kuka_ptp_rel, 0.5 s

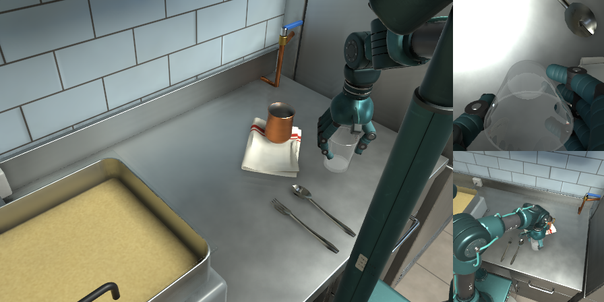R joints -61 14 110 0 57 -67, 243 411 107, 0 0 -100, -62 78 0, 62, tips 0 -43 144, 35 26 146, 12 37 147, -12 37 147, -35 27 146. Camera -486 67 697, 54 55 -64, 73 -68 4

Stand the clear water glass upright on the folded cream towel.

PTP_REL {A1 -9.36, A2 9.16, A3 -14.55, A4 -0.03, A5 5.35, A6 9.39}
GRIP(47.3)
